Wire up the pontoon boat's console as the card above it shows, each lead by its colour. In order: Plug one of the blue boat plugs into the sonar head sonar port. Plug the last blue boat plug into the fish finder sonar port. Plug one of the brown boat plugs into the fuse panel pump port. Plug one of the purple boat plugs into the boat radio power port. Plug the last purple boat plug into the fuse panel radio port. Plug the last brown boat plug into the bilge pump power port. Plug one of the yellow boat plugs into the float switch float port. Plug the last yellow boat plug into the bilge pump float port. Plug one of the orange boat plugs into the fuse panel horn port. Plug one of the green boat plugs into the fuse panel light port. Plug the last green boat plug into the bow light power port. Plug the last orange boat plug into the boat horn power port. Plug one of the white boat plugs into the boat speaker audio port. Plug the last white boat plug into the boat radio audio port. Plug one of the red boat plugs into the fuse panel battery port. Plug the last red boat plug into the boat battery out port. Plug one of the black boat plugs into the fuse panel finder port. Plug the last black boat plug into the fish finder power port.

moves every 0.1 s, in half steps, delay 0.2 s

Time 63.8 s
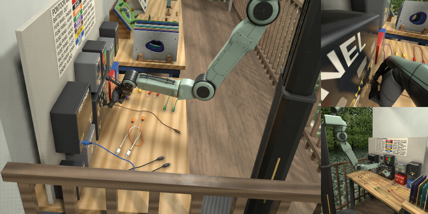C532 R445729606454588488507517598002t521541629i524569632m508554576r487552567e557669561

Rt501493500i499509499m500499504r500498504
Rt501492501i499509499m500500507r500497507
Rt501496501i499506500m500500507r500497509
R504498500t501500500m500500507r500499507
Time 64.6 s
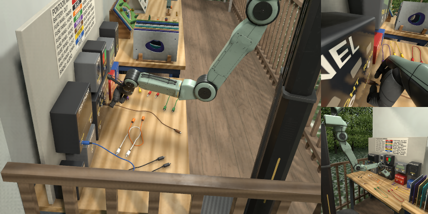C532 R449727606454588488507517598012t522534629i523578631m508553587r487549578e559670561

R540466530503462501500r500500501
R526468538504456502500
R520468544505456501500
R513468548505456501500
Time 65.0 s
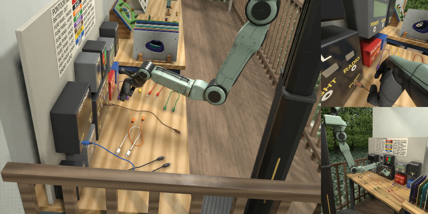C532 R459719611457588479484515598011t522535629i523578631m508552590r487549579e571674561

R507468549504456502500
R505470553502454503500
R504472555504454502500
R502476545504462502500
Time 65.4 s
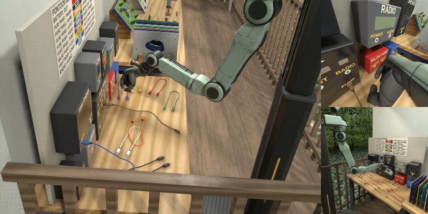C532 R462713621464588469451511587011t522535629i523578631m508552590r487549580e572674567

R501488522501480502500
hold
R501500497
hold
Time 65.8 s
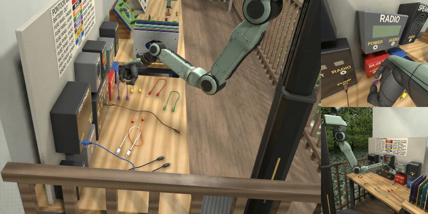C532 R463709628471588462433509573011t522535629i523578631m508552590r487549580e568671576

R500504500
R500516500e502516499
R500532500e502534499
R500544500e502544499
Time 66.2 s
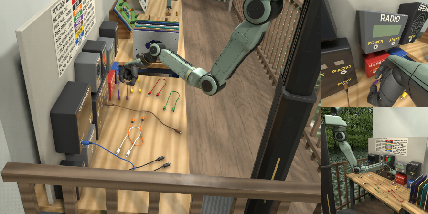C532 R463709628471588463433509574011t522535629i523578631m508552590r487549580e568671575

R500550500e502544499
R500550500e503542498
R500542500e502540499
R500540500e502540499
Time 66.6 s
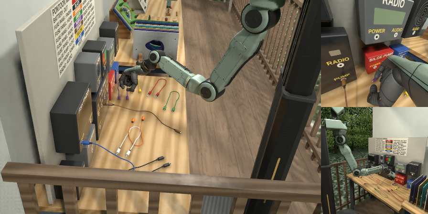C532 R463720628471588463433509574011t522535629i523578631m508552590r487549580e568679575

R500536500e502540499
R500526500e500540500
hold
R500500500
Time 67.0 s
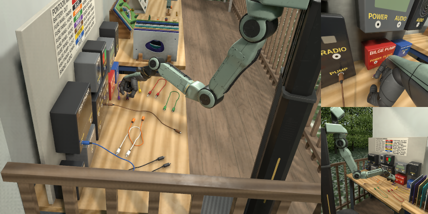C532 R463728628471588463433509574011t522535629i523578631m508552590r487549580e568688575

hold
hold
R500500504501496502500
R499494523502478503500
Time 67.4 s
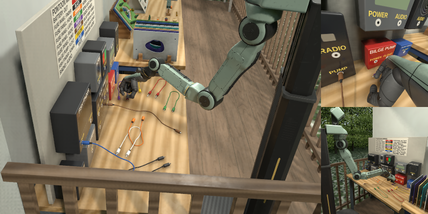C532 R463729628471588463433509574011t522535629i523578631m508552590r487549580e568691575

R499488542503458505500
R499486551503448505500
R501484555503446505500
R501484550500452504500
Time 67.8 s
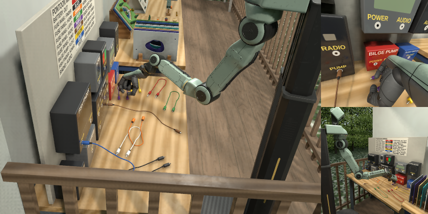C532 R463728633475588459421506561011t522535629i523578631m508552590r487549580e565688582

R500488541500460504500
R502492536500464504500
R502500531502470503500
R499508523501478502500
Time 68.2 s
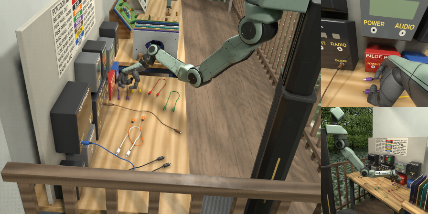C532 R463725644490588453403502525011t522535629i523578631m508552590r487549580e556676600

R501514518501482502500
R502514515501484502500
R501510511501488502500
R499506507500494500500
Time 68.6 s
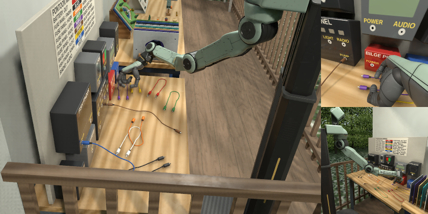C532 R464727649496588452400500507011t522535629i523578631m508552590r487549580e550663612

R499502503500498500500
hold
hold
R498514480500498500500
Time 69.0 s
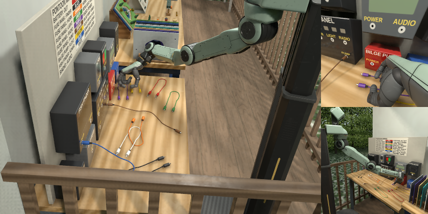C532 R464728650498587452400499503011t522535629i523578631m508552590r487549580e546655617

R497528463
R499536457502498499500
R499534462502498499500
R500528475500498500500
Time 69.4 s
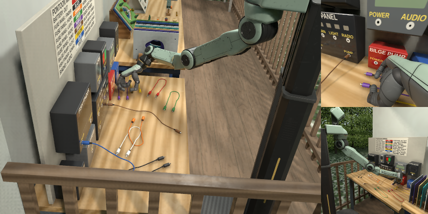C532 R464731646499587452400500502011t522535629i523578631m508552590r487549580e547659614

R500524488
R501516495
R501510497t500501500i500498500
R499506498t500504500i501495500
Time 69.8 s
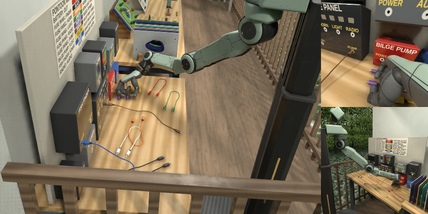C532 R464738640500588452400500500011t522535629i523577631m508552590r487549580e547663610

R500504500
Rt500504500i501495500
R500504500i500495500
Ri500495500
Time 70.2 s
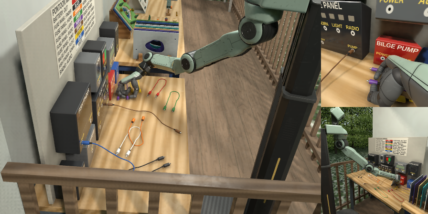C532 R464739640500588452400500500005t523538629i524573631m508552590r487549580e547662610

Rt499502500i500495500
Rt499499500i500499500
Rt500501499i501497498m500500498r500500499
Rt500504498i501495497m500499496r500500496
Rt500505498i501495497
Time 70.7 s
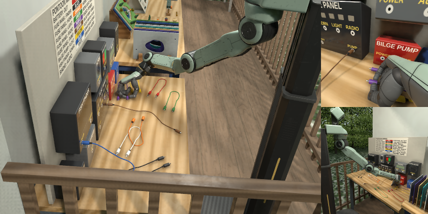C532 R464739640500588452400500501002t523539629i524568631m508552590r487549580e547662610

Rt500507498i501494498m500500496r500500496
Rm500500496r500500497
R499500498t500508497i501493497m500500496r500500497
R499488498t500508497m500500496r500500497
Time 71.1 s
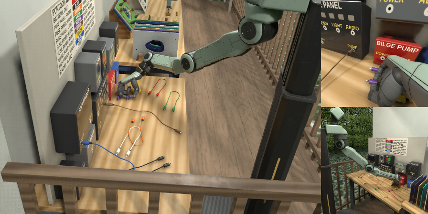C532 R464739640500588452400500500001t523540628i525567630m508551586r487549576e547662610

R500474500t500509496i501491496m500500496r500501497
R503462501500504500500t500507498i501494498m500500496r500501497
R508456498499508498500t501504499i501496499r500501497
R511454496499512498500t501505498i501496498m500501498r500501497
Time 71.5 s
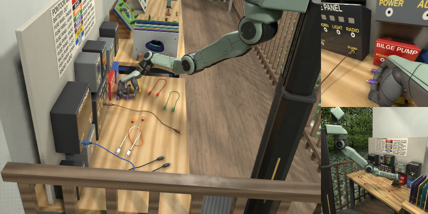C532 R464736640500588452400500500000t523540628i525567630m508552580r487549572e548664609

R516448496499512498500t501506497i501494497
R520442495499512498500t501507497m500502499r500502498
R520438495497514499500t501508497i501493496m500502499
R523432496497516499500t501509496i502492495m500501499
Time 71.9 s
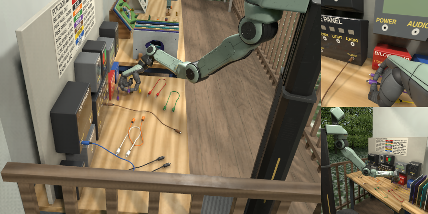C532 R465727639497588453400501508001t523540629i525567631m508552577r487550569e554673603

R528422496498518497500i502491495
R532416496498520497500t501509496
R536406495496522498500
R542398492496522498500
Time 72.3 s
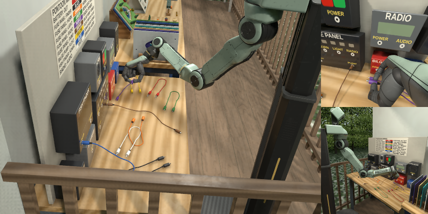C532 R471710638491588453402502521001t523540629i525567631m508554576r487552567e560679598

R546394492498524497500
R547392494498526497500
R547388494496526498500
R544388493496524498500
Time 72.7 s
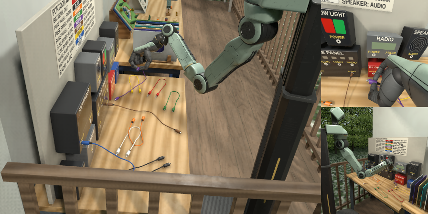C532 R480688637484588455408503539001t523540629i525567631m508554576r487552567e564682596

R548388491498526504500
R554388490501530513500
R554390485503530521500
R549390481504528528500
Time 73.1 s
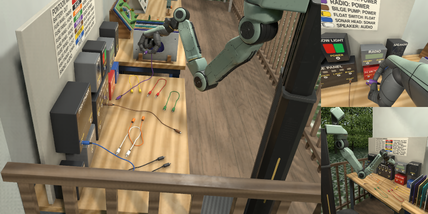C532 R490663636473587459419503558001t523540629i525567631m508554576r487552567e565680599

R544394477502524531500
R542398474501520534500
R536420461493516532500
R527450450484514525500
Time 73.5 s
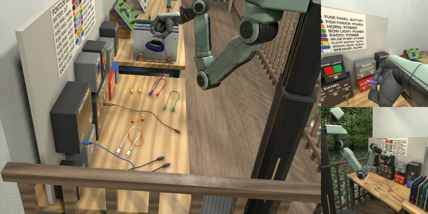C532 R499642633451582469433487573001t523540629i525567631m508554576r487552567e568680602

R507506468482518505500
R489560497486522487500
R470584517494524478500
R459586525502524476500i501493496
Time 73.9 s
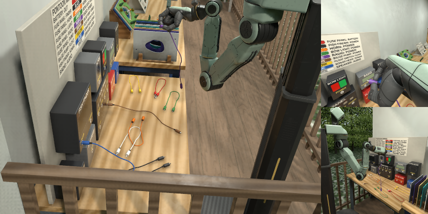C532 R506628624432569474449482584001t523540629i525567631m508554576r487552567e571682600

R446584526500522475500i501492496
R434584526486524471500
R424584525478526469500t502509496
R421586522477526472500
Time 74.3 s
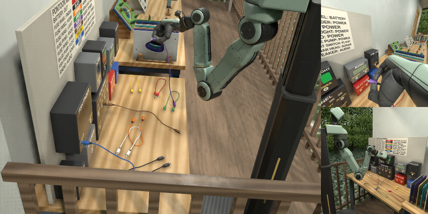C532 R497648629441579482463493593001t523540629i525567631m508554576r487552567e567687587

R420586520483526482500
R419580519493526492500
R419578519499528498500
R416580518500528500500
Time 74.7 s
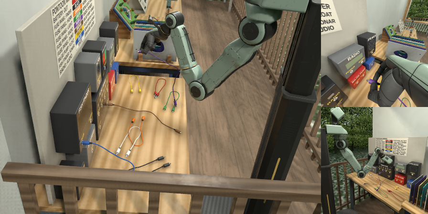C532 R481667634453586478482515597001t524540629i525567631m508554576r487552567e558684584

R420574513500524500500
R431558507501516502500
R451536503501510502500
R474516503
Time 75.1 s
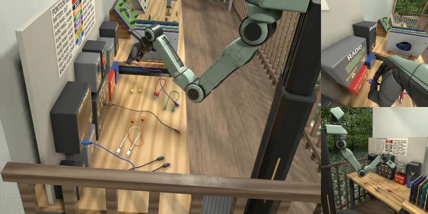C532 R463684638451586486501517599001t524540629i525567631m508554576r487552567e553684579

R489506501
Rt500508496i501493496
Rt500505498i501496498m500500499
Rt500504498i500497498
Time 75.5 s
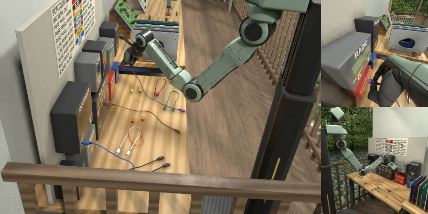C532 R456690638450586488505517598001t524540629i525567631m508554576r487552567e550683578

Rm500500501r500500501
Ri501496498m500500501
hold
hold
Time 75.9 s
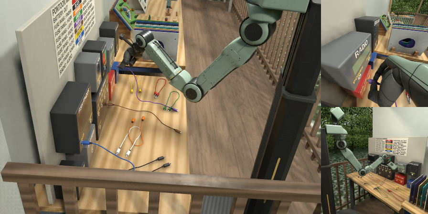C532 R456690638450586488505517598001t523540629i524567631m508554575r487552567e550683578

hold
hold
hold
hold
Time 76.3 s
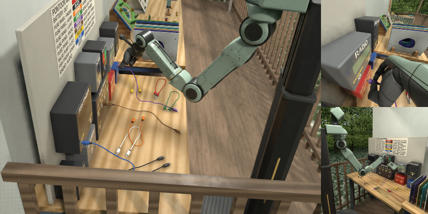C532 R456690638450586488505517598001t523540628i525567631m508554576r487552568e550683578

R490500503499502498500
R481498506499506494500
R478498506500506491500
R481498504498506492500
R485498502
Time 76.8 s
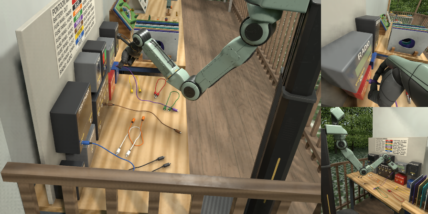C532 R453690639452587489508517598001t523540628i525567631m508554576r487552568e548681579

R488500500
R492500498502500499500
R493500499
R491500500
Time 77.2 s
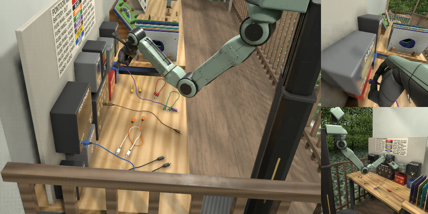C532 R450690640455588489511518598001t523540628i525567631m508554576r487552568e543678580

R491500500
R491500500
R490500499
Rt502506498i501494498
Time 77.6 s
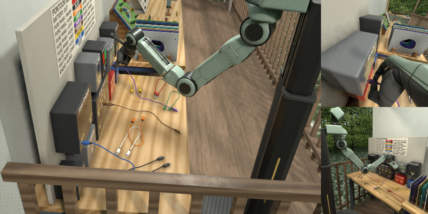C532 R449690640455589490511517598001t523540628i525567631m508554576r487552568e542677580

Ri501494497
Rt502507497i501493496
Rt502508497i501492496r500500499
Rt502509496m500500499
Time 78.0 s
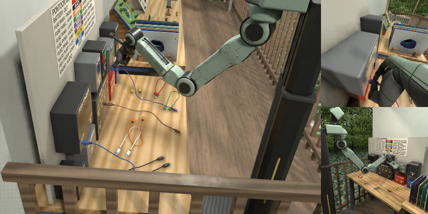C532 R448690639455589490511517598001t522541628i525567631m508554576r487552568e542677580

hold
hold
R496500500500498504500t503511495i502490494m500500501r500500501
R496498500501498506500t503517491i503484490
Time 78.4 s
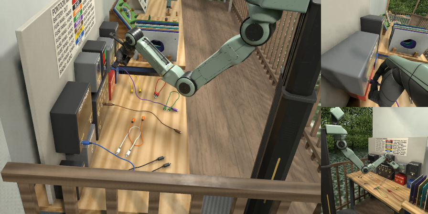C532 R448690639455589490511517598001t522541628i525567631m508554576r487552567e542677580

R494498501500498504500t504520490i504482488
R488498500499498503500t504521489i504481487
R484496500i503480487m500500499
R482496501501500502500r500500499
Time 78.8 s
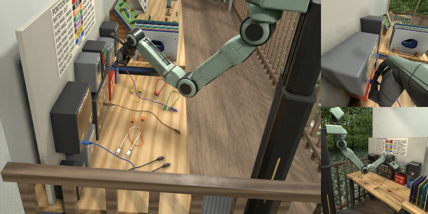C532 R448690639452587489509517598000t522541628i525567631m508554577r487552568e543678580

R480498502
R482498501
Rt504520490
hold
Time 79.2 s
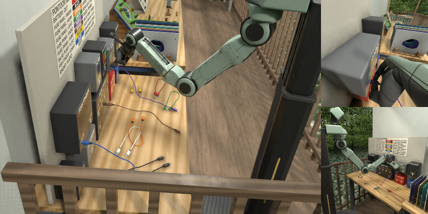C532 R446689640452587489509517598000t521542628i525567631m508554576r487552567e542677580

hold
R493500499
R498500501t503515492i503484490
R498500501t501505498i501494497
Rt500499500i499500500
